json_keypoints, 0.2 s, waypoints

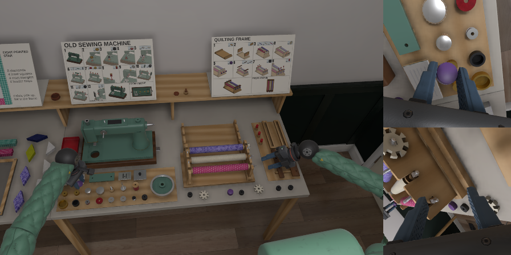R 695 -199 104, 13 74 -66, -34 -59 -73, 55. L 668 691 102, 0 0 -100, -87 49 0, 28. Base. Camera -58 310 1391, 61 -10 -78, -11 -99 4
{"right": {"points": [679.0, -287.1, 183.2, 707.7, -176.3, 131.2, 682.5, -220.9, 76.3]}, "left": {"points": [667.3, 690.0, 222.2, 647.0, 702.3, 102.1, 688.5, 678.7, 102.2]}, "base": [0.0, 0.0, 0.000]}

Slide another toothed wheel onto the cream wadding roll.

{"right": {"points": [665.3, -280.2, 183.8, 687.8, -171.3, 125.1, 672.7, -222.5, 72.3]}, "left": {"points": [651.4, 642.1, 222.2, 643.3, 646.7, 102.1, 660.9, 637.3, 102.2]}, "base": [0.0, -0.1, -0.001]}
